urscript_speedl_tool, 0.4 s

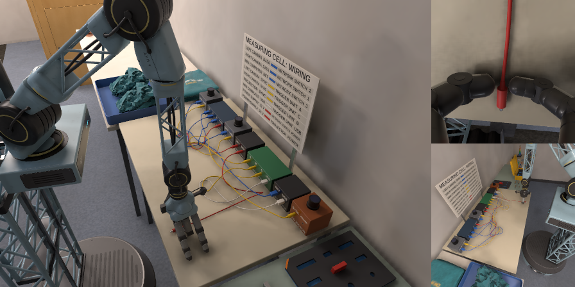R -112 904 666, 0 100 0, 49 0 -87, 15, tips 0 -22 158, 30 125 157, 0 17 160, -30 121 160. Base. Camera 909, 1 62 79, 100 -1 0

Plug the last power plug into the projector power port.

speedl(in_tool([0.000, 0.000, 0.000, 0.00, 0.00, 0.00]), a=5)
rq_move(237)
set_thumb([0.000, 0.004, 0.001])
set_index([0.000, 0.007, -0.007])
set_middle([0.000, -0.001, 0.005])
set_ring([0.000, 0.003, -0.002])
set_base([0.000, 0.000, 0.000])
